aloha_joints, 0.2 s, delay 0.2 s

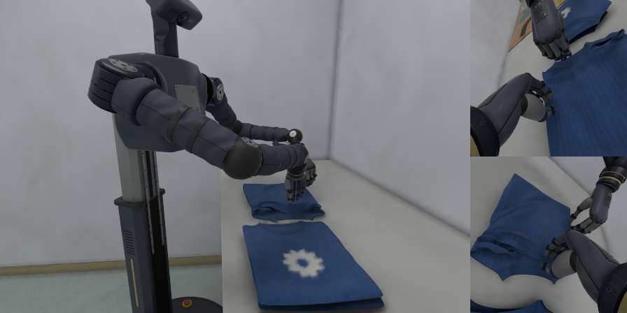R joints 60 -6 -90 70 77 -50 -28, 409 216 66, 1 -3 -100, -15 99 -3, 13, tips 15 33 124, 21 61 126, 4 61 125, -12 62 122, -28 63 109. L joints -7 57 -1 99 86 -63 -55, 427 379 77, 0 -1 -100, -58 82 -1, 14, tips 15 -32 124, 21 -61 125, 4 -61 125, -12 -61 121, -28 -63 109. Torso joints 797. Base. Camera 541 -675 447, -36 90 -23, 93 37 -2
[-0.114, 0.992, -0.018, 1.724, 1.505, -1.105, -0.956, 0.14, 0.015, -0.032, 0.124, 0.021, -0.061, 0.125, 0.004, -0.061, 0.125, -0.012, -0.061, 0.121, -0.028, -0.063, 0.109, 1.054, -0.098, -1.579, 1.215, 1.345, -0.877, -0.488, 0.14, 0.015, 0.033, 0.124, 0.021, 0.061, 0.126, 0.004, 0.061, 0.125, -0.012, 0.062, 0.122, -0.028, 0.063, 0.109, 0.797, 0.000, 0.000, 0.000]

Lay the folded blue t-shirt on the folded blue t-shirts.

[0.085, 0.917, -0.168, 1.683, 1.412, -1.140, -0.885, 0.14, 0.015, -0.033, 0.125, 0.021, -0.061, 0.125, 0.004, -0.061, 0.125, -0.012, -0.061, 0.121, -0.028, -0.063, 0.109, 1.047, -0.027, -1.598, 1.367, 1.367, -0.901, -0.535, 0.13, 0.015, 0.032, 0.124, 0.021, 0.061, 0.125, 0.004, 0.061, 0.125, -0.012, 0.062, 0.122, -0.028, 0.063, 0.109, 0.797, 0.000, 0.000, 0.000]
